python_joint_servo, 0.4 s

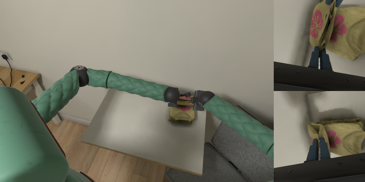R joints 82 60 -98 108 60 -44 -44, 837 -295 137, 55 27 -79, -78 -16 -60, 7. L joints 78 12 -93 96 39 -82 8, 814 -180 138, 61 -2 -79, -79 -17 -60, 6. Torso joints 705. Base. Camera 47 -284 1017, 62 29 -73, 38 -92 -4
right.servo_j([1.437, 1.045, -1.719, 1.890, 1.043, -0.760, -0.762])
right.gripper.move(0.007)
left.servo_j([1.353, 0.210, -1.624, 1.671, 0.685, -1.433, 0.144])
left.gripper.move(0.006)
torso.move(0.705)
base.move(0.000, 0.000, 0.000)

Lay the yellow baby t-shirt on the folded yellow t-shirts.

right.servo_j([1.390, 1.075, -1.711, 1.932, 0.930, -0.718, -0.694])
right.gripper.move(0.004)
left.servo_j([1.335, 0.202, -1.656, 1.701, 0.607, -1.453, 0.194])
left.gripper.move(0.000)
